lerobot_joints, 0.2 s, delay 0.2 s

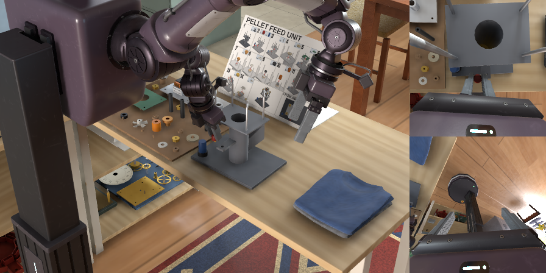R joints -1 135 -16 114 -76 51 153, 271 -439 1208, -36 17 -92, -73 -67 16, 110. L joints 64 15 -98 86 -61 -41 147, 469 -7 897, 34 -3 -94, -10 -100 0, 18. Torso joints 879. Base. Camera -654 -1083 1914, 59 59 -55, 70 -71 -1
{"right_j1.pos": -0.8, "right_j2.pos": 134.5, "right_j3.pos": -16.5, "right_j4.pos": 114.1, "right_j5.pos": -76.4, "right_j6.pos": 50.9, "right_j7.pos": 153.0, "right_grip.pos": 100, "left_j1.pos": 64.0, "left_j2.pos": 15.3, "left_j3.pos": -98.4, "left_j4.pos": 86.0, "left_j5.pos": -60.7, "left_j6.pos": -41.3, "left_j7.pos": 146.7, "left_grip.pos": 17, "t1.pos": 879.2, "forward.pos": 0.0, "left.pos": 0.0, "turn_left.pos": 0.0}

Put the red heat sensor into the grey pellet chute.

{"right_j1.pos": -0.7, "right_j2.pos": 134.6, "right_j3.pos": -16.4, "right_j4.pos": 114.2, "right_j5.pos": -76.4, "right_j6.pos": 51.0, "right_j7.pos": 153.0, "right_grip.pos": 100, "left_j1.pos": 63.8, "left_j2.pos": 11.4, "left_j3.pos": -98.2, "left_j4.pos": 81.7, "left_j5.pos": -59.9, "left_j6.pos": -40.9, "left_j7.pos": 144.5, "left_grip.pos": 9, "t1.pos": 879.2, "forward.pos": -0.1, "left.pos": 0.1, "turn_left.pos": 0.0}
